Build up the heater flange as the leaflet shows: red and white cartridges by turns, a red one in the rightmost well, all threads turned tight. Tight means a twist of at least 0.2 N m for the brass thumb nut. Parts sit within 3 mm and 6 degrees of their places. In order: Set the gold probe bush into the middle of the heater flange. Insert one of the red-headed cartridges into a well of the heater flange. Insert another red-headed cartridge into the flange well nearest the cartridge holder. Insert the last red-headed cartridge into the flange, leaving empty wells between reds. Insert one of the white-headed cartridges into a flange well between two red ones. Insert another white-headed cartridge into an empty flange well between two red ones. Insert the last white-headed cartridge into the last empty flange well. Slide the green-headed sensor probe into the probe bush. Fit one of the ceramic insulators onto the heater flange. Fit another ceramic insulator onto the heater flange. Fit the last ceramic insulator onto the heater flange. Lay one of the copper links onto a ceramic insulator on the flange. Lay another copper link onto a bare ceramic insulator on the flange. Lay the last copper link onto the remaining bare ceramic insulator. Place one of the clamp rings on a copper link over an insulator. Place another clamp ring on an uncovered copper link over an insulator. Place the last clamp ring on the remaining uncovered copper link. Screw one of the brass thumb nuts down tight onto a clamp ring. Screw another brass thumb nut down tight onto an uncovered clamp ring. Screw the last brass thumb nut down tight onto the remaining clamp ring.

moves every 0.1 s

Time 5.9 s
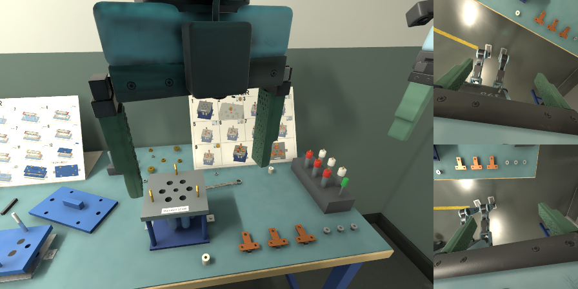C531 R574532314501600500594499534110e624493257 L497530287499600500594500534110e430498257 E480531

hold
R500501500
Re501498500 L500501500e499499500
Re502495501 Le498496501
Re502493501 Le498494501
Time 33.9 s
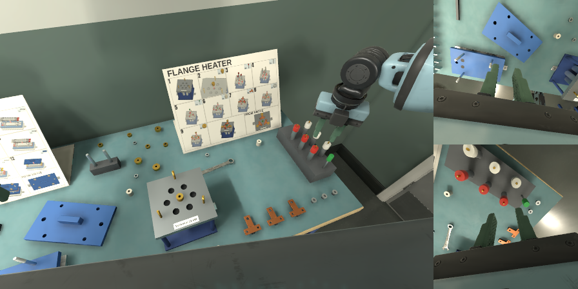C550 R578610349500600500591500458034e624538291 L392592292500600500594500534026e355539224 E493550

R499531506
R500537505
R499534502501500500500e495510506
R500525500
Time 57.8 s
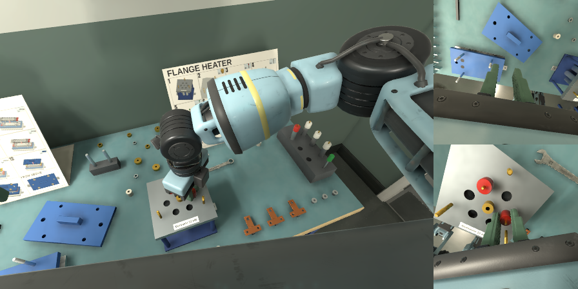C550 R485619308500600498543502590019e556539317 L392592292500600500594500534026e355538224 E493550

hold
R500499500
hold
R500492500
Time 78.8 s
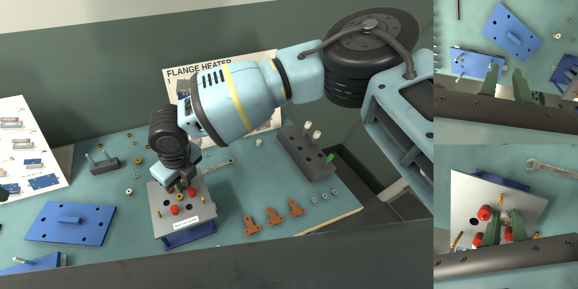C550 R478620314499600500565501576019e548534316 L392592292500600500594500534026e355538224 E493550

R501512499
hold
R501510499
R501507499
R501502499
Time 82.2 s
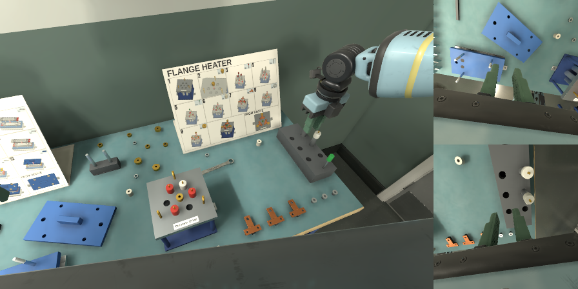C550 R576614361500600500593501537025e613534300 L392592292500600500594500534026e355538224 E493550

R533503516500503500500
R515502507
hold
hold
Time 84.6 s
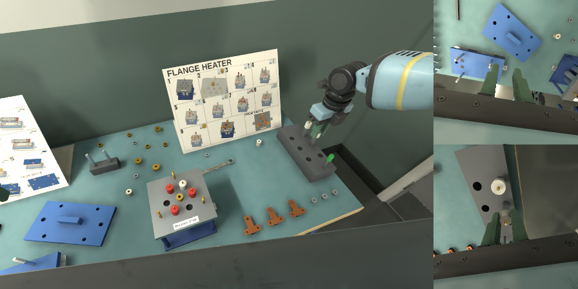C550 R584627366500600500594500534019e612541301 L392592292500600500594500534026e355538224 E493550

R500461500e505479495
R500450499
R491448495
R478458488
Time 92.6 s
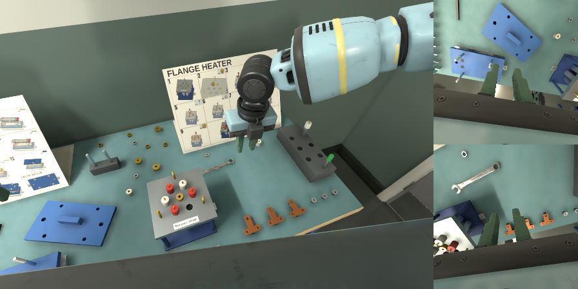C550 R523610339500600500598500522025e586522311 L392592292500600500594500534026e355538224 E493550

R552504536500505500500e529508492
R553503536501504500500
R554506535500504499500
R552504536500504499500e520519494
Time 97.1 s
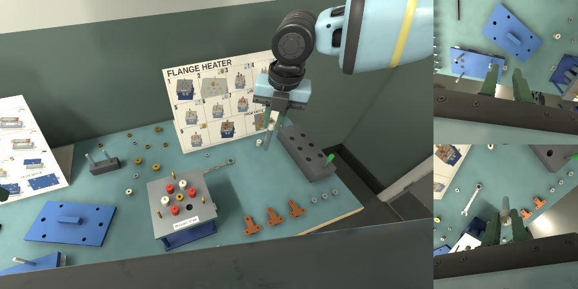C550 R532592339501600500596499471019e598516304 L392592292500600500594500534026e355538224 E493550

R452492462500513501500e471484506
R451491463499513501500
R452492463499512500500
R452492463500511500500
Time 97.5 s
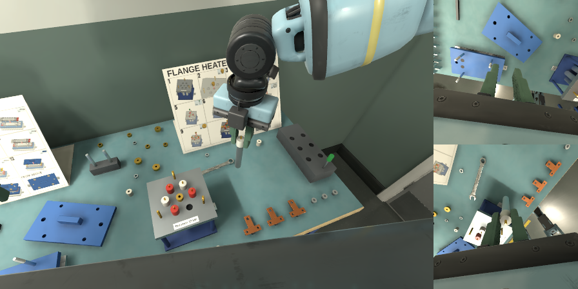C550 R511588323501600499589499454019e584509307 L392592292500600500594500534026e355538224 E493550

R452491462500511501500e459484501
R453492462500510501500e456484498
R454493463500509500500e454488497
R459500468500508500500e458495498
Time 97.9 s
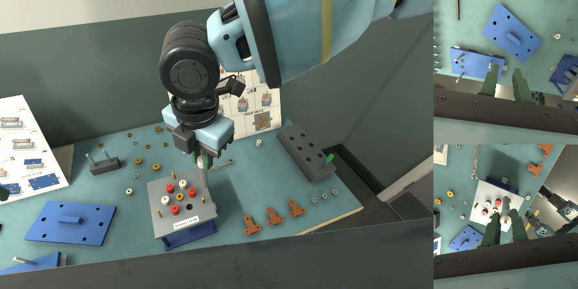C550 R493585308501600499582499442019e564503307 L392592292500600501594500534026e355538224 E493550

R468512475499507501500e465501499
R481521485499505501500
R492525494500503500500
R498520498500502500500
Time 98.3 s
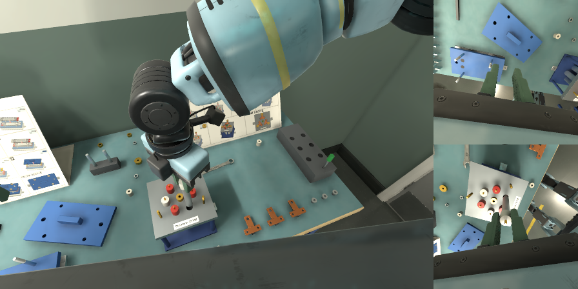C550 R483594300501600498577498436019e552505307 L392592292500600500594500534026e355538224 E493550

R499510500
hold
hold
hold
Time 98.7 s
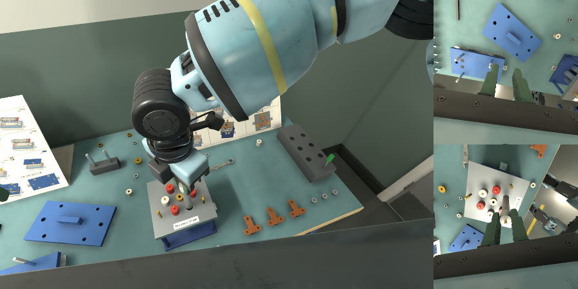C550 R483596300501600498576498435019e551507308 L392592292500600500594500534026e355538224 E493550

R501501499501500501500
R501502499
R501502499
R500503500
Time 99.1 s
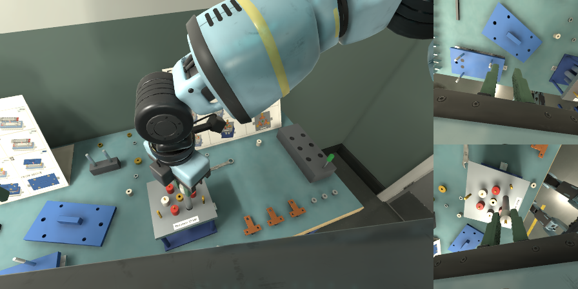C550 R483596300500600499576500435019e551506308 L392592292500600500594500534026e355538224 E493550

R500504500
R500504500
R500504500
R500504500
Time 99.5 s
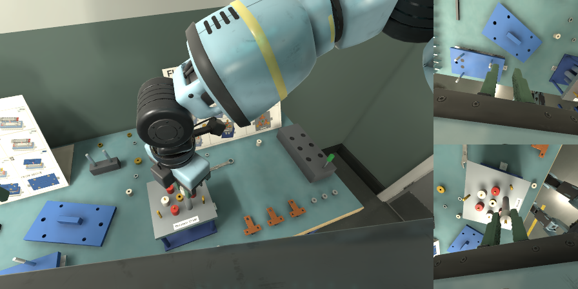C550 R483599300500600499576500435019e551508308 L392592292500600500594500534026e355538224 E493550

R500503500
hold
hold
hold
R500506500
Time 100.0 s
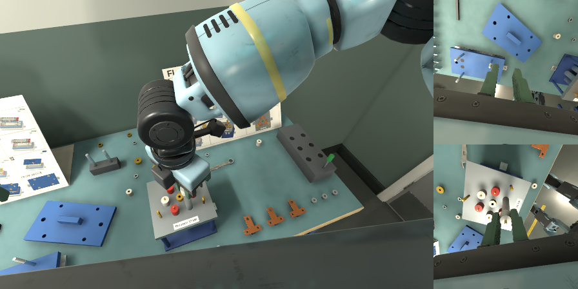C550 R483599300500600499576500435019e551508308 L392592292500600500594500534026e355538224 E493550

R500514500
R500520500
R500523500501500500500e491509502
R501529499e490512503
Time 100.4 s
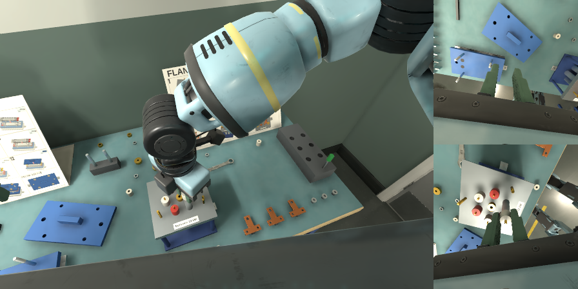C550 R483606300500600500576500435019e548511309 L392592292500600500594500534026e355538224 E493550

R501531499e489515504
R500530500e490516504
R500528500e490516503
R500524500e493515503
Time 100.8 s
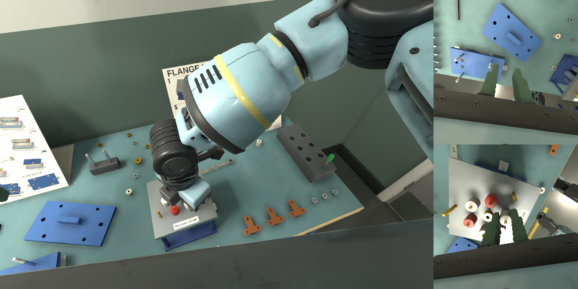C550 R483617300500600500576500435019e544517311 L392592292500600501594500534026e355538224 E493550

R500521499e494513503
R500514499e495508501
Re497506501
hold
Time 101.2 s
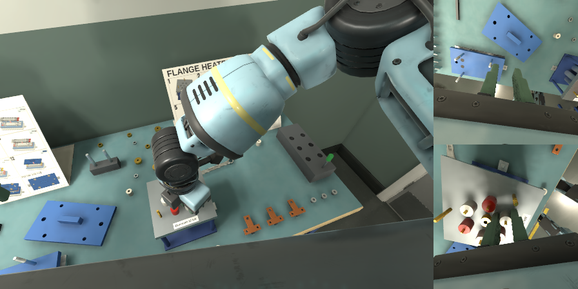C550 R483621300500600500576500435019e543519311 L392592292500600500594500534026e355538225 E493550

hold
R500506500
R500502500
R500500500
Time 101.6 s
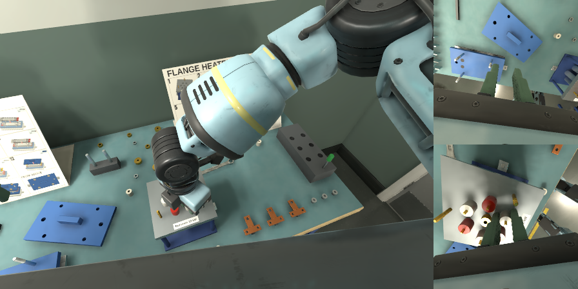C550 R483620300500600500576500435019e543519311 L392592292500600500594500534026e355538224 E493550

R500499500
hold
hold
hold
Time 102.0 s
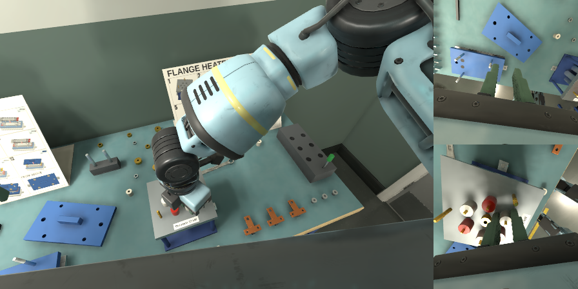C550 R483620300500600500576500435019e543519311 L392592292500600501594500534026e355538224 E493550

R500499500500500500510
R500499500500500500506
R501497500
R501484500
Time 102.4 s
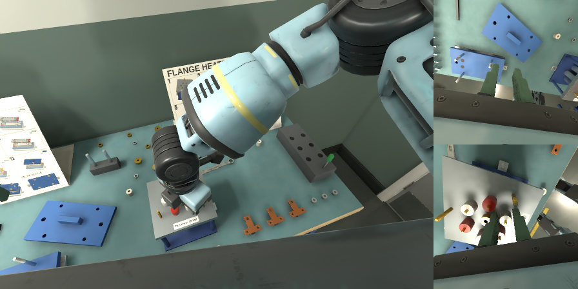C550 R483620300500600500576500435025e544519311 L392592292500600500594500534026e355538224 E493550

R503470501500499500500
R516469506500496500500
R532476512499492500500e538483499
R546487518499489500500
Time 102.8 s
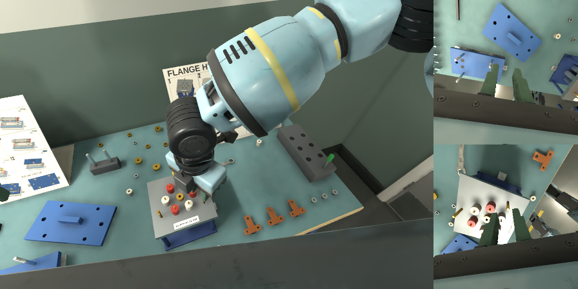C550 R493607304499600500581500442025e555511310 L392592292500600501594500534026e355539224 E493550

R554496522500486500500
R556503522500484499500
R556504522500483499500e553504494
R556505522500482499500e558514492
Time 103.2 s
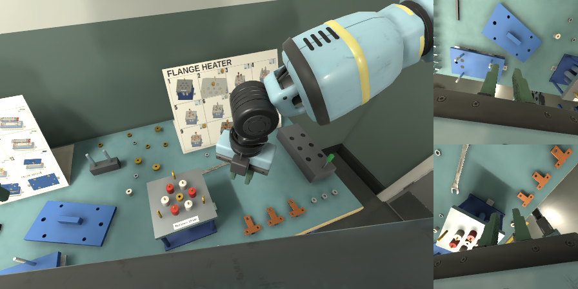C550 R517608314499600500593501464025e580512309 L392592292500600500594500534026e355538224 E493550

R555505522500481499500e561522489
R557505522499481499500e561526484
R556505522499481499500e556528480
R556505522500481499500e551526476
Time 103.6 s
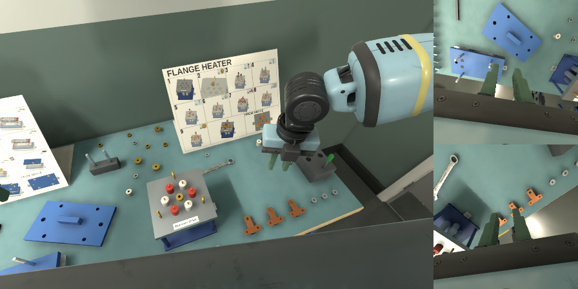C550 R539610322499600499599501488025e606523302 L392592292500600500594500534026e355538224 E493550

R556504522501481499500e542517474
R556505522500481499500e537518473
R556505523500482499500e532519474
R556505522500484500500e525513476
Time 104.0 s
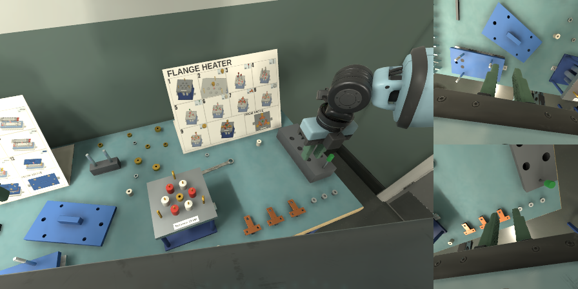C550 R567612333500600500598500519025e623531291 L392592292500600500594500534026e355538224 E493550

R555505521500486500500
R549503519500489499500
R540504515500492499500
R523502510
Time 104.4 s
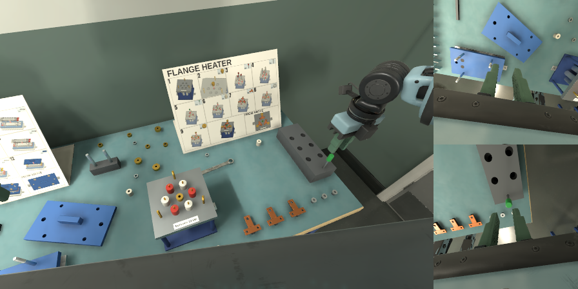C550 R585614340499600500595501533025e630535283 L392592292500600500594500534026e355538224 E493550

hold
R500500501500499500500
R499500500
hold
hold
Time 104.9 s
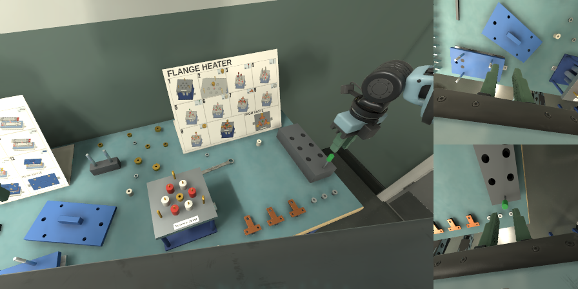C550 R587614341499600500594501534025e631535283 L392592292500600500594500534026e355538224 E493550

hold
R498511500500500499505
R498522500
R499525500
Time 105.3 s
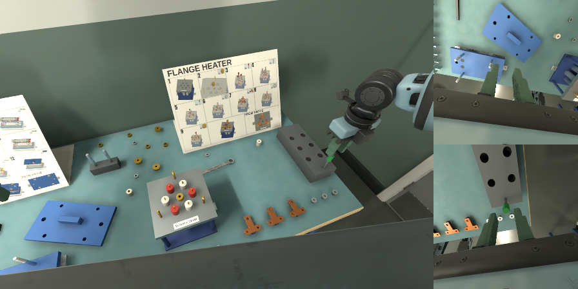C550 R587619341500600500594500534030e630537284 L392592292500600500594500534026e355538224 E493550

R499522501
R500517500
R500511499
R500505500
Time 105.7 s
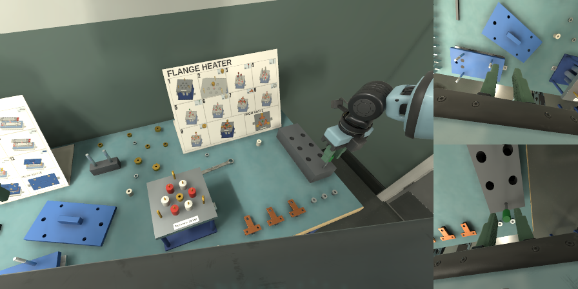C550 R586626341500600500594500534030e628540286 L392592292500600500594500534026e355538224 E493550

hold
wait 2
R500500500500500500470
hold
hold
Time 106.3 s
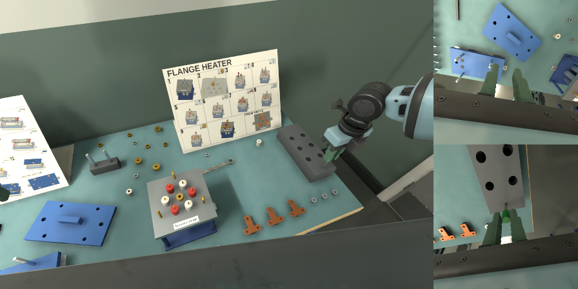C550 R587626342500600500594500534013e628540286 L392592292500600500594500534026e355538224 E493550

hold
R500491500
R500476500
R499460500
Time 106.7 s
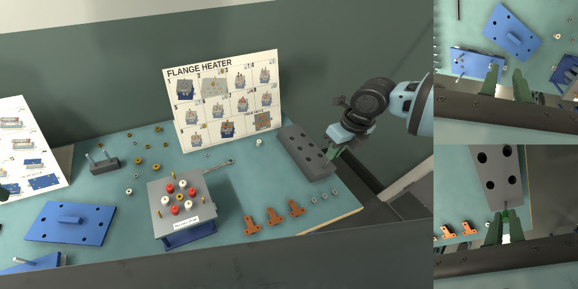C550 R587623341500600500594500534012e629538284 L392592292500600500594500534026e355538224 E493550

R499449499
R490449496
R472458491
R456470487
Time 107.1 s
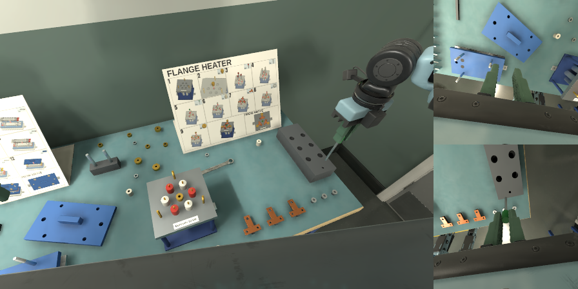C550 R581601340500600500594500534012e630533283 L392592292500600500594500534026e355538224 E493550

R446481484e483486519
R442488482e478486523
R440491481500501501500e472486526
R439491481e467486527
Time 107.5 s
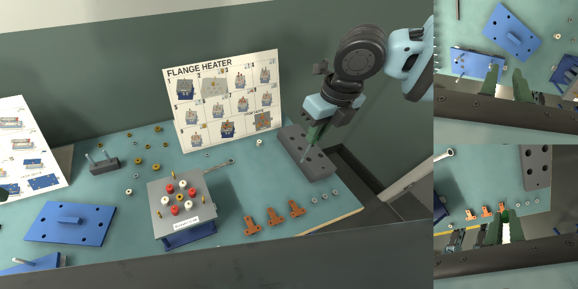C550 R560594332501600500594499534012e620526292 L392592292500600500594500534026e355538224 E493550

R440492481e463486527
R440492482e460487526
R441492481e455488525
R440491481e451489523
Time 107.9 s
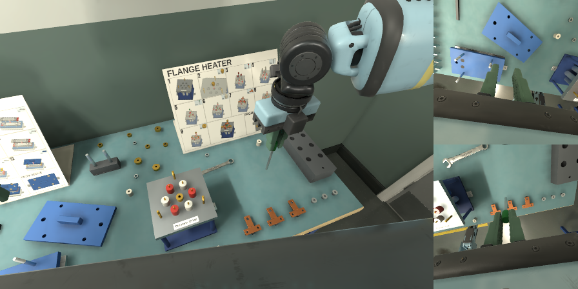C550 R530590323500600500594500533012e602520304 L392592292500600500594500534026e355538224 E493550

R441491481e449489519
R440491481e445490516
R439492481e444491512
R440493481499500501500e443495509
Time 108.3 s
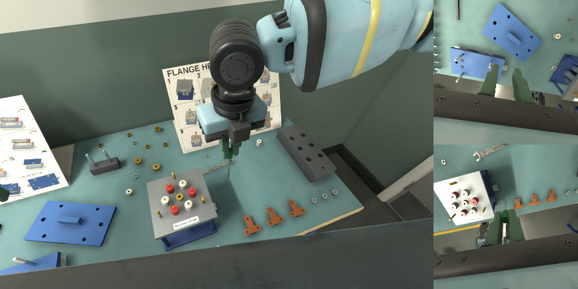C550 R504587315501600500594499533012e578516311 L392592292500600500594500534026e355538224 E493550

R440494481e442495504
R446502482e446499501
R455510485
R472516491
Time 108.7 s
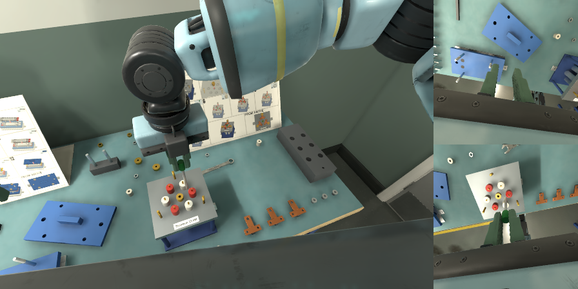C550 R480587307500600499594500533012e555516312 L392592292500600500594500534026e355538224 E493550

R488514497
R497508500
R500504500
hold
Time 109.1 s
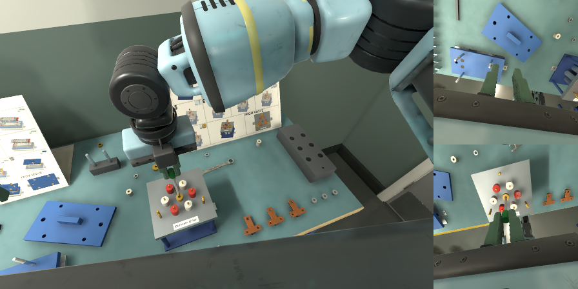C550 R477591306500600499594501533012e551518312 L392592292500600500594500534026e355538224 E493550

hold
hold
R501501500
R501502499
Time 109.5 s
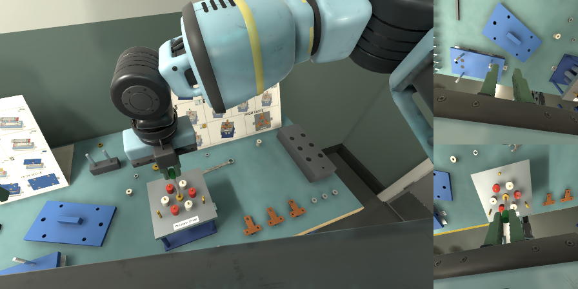C550 R477591306500600499594501533012e551518312 L392592292500600500594500534026e355538224 E493550

R500503499
R500503500
R500504500
R500504500
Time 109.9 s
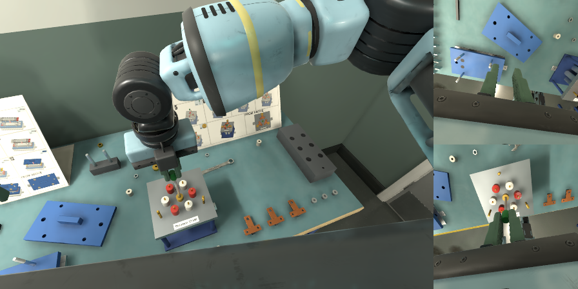C550 R477593306500600499594500533012e551519313 L392592292500600500594500534026e355538224 E493550

R500504500
R500504500
hold
hold
